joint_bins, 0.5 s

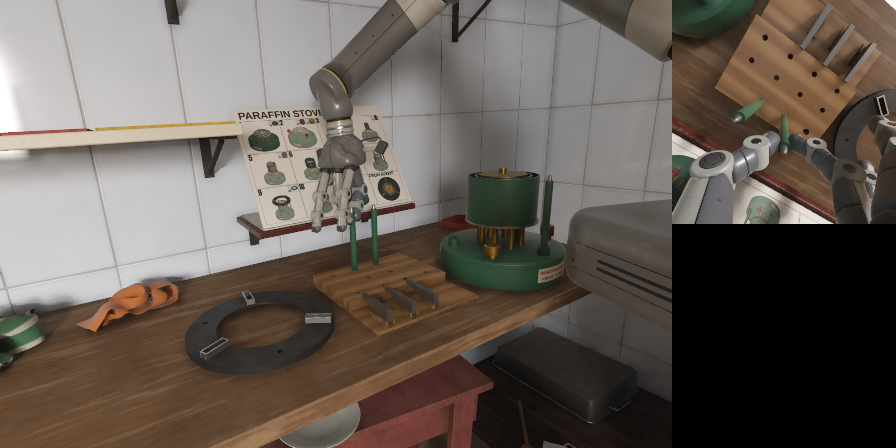R joints -24 44 16 78 -36 77 -121, 580 345 161, -7 -8 -99, -79 62 0, 7, tips 0 -17 175, 30 103 171, 0 14 177, -30 103 172. Torso joints 805. Base. Camera -228 487 355, 96 -12 -25, -14 -99 -6

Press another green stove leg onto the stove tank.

128 127 128 127 127 131 127 0 128 128 128 128 123 131 128 128 128 128 124 130 128 128 128 128
